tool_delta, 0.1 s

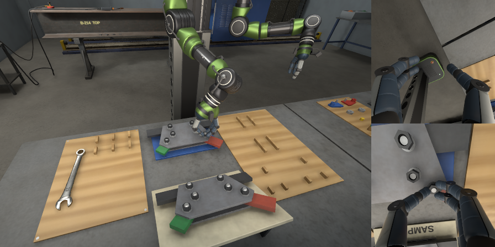R 99 485 532, 5 100 1, 96 -5 27, 8, tips 0 -14 143, 12 13 146, -12 9 143. L 602 373 911, 0 100 1, -30 0 -95, 55, tips 0 37 146, 12 -35 146, -12 -36 146. Base. Camera 537, 2 63 77, 100 -4 0

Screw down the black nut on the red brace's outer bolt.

R502500499502498575492t500529482i500473486m500482491 L500500500500500500501i500500500m500500500 B500500500
